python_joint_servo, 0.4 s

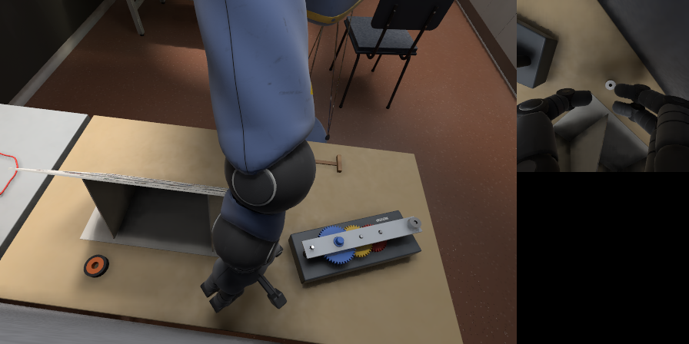R joints -16 120 -44 88 -28 31 -156, 404 -981 915, -1 0 -100, -28 -96 0, 31, tips 0 -28 159, 15 26 160, -15 26 160. Torso joints 722. Base. Camera 464 -1059 1472, -29 45 -85, 80 59 4
arm.servo_j([-0.287, 2.103, -0.772, 1.534, -0.482, 0.539, -2.716])
arm.gripper.move(0.031)
arm.move_thumb(0.000, -0.028, 0.159)
arm.move_index(0.015, 0.026, 0.160)
arm.move_middle(-0.015, 0.026, 0.160)
torso.move(0.722)
base.move(0.000, 0.000, 0.000)

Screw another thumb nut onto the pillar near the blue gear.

arm.servo_j([-0.322, 2.046, -0.776, 1.506, -0.456, 0.502, -2.729])
arm.move_index(0.015, 0.026, 0.161)
arm.move_middle(-0.015, 0.027, 0.160)
